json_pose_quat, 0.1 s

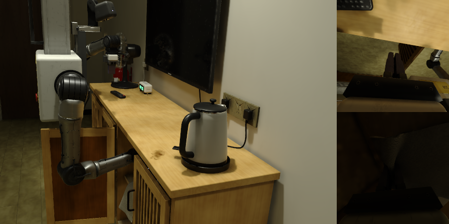R 456 -116 488, 66 0 -75, -75 0 -66, 12. L 314 314 971, -1 0 -100, 0 -100 0, 2. Base. Camera -84 -1496 1285, 38 88 -28, 92 -38 5
{"right": {"position": [0.456, -0.116, 0.488], "rotation": [0.251, -0.659, 0.663, -0.252], "gripper": 0.012}, "left": {"position": [0.314, 0.314, 0.971], "rotation": [0.001, -1.000, 0.001, 0.003], "gripper": 0.002}, "base": [0.000, 0.000, 0.000]}

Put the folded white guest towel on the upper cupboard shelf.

{"right": {"position": [0.503, -0.116, 0.484], "rotation": [0.247, -0.660, 0.665, -0.248], "gripper": 0.007}, "left": {"position": [0.314, 0.313, 0.971], "gripper": 0.006}}
